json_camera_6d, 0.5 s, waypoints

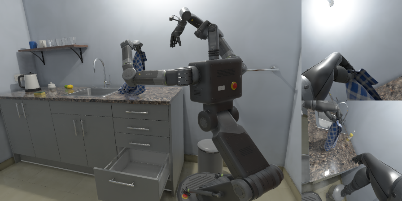R 189 -418 1339, 6 97 24, -43 -19 88, 96, tips 15 -12 123, 21 106 124, 4 106 125, -13 107 122, -28 104 102. L -89 -420 1492, 29 40 87, -15 92 -37, 0, tips 9 -38 124, 17 -51 125, 2 -51 127, -13 -47 121, -28 -49 110. Camera 1250, -6 -97 -24
{"right": {"position": [0.189, -0.418, 1.339], "rotation": [-0.900, 0.159, -0.407, -0.432, -0.192, 0.881], "gripper": 0.096, "thumb": [0.015, -0.012, 0.123], "index": [0.021, 0.106, 0.124], "middle": [0.004, 0.106, 0.125], "ring": [-0.013, 0.107, 0.122], "little": [-0.028, 0.104, 0.102]}, "left": {"position": [-0.089, -0.420, 1.492], "rotation": [0.946, 0.021, -0.323, -0.147, 0.918, -0.368], "gripper": 0.000, "thumb": [0.009, -0.038, 0.124], "index": [0.017, -0.051, 0.125], "middle": [0.002, -0.051, 0.127], "ring": [-0.013, -0.047, 0.121], "little": [-0.028, -0.049, 0.110]}}

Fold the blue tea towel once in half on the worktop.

{"right": {"position": [0.189, -0.419, 1.339], "rotation": [-0.900, 0.159, -0.407, -0.432, -0.193, 0.881], "gripper": 0.096, "thumb": [0.015, -0.012, 0.123], "index": [0.021, 0.106, 0.124], "middle": [0.004, 0.106, 0.125], "ring": [-0.013, 0.107, 0.122], "little": [-0.028, 0.104, 0.102]}, "left": {"position": [-0.087, -0.542, 1.421], "rotation": [0.974, 0.002, -0.224, -0.068, 0.956, -0.286], "gripper": 0.000, "thumb": [0.017, -0.063, 0.115], "index": [0.019, -0.036, 0.120], "middle": [0.004, -0.042, 0.122], "ring": [-0.013, -0.047, 0.122], "little": [-0.028, -0.050, 0.110]}}
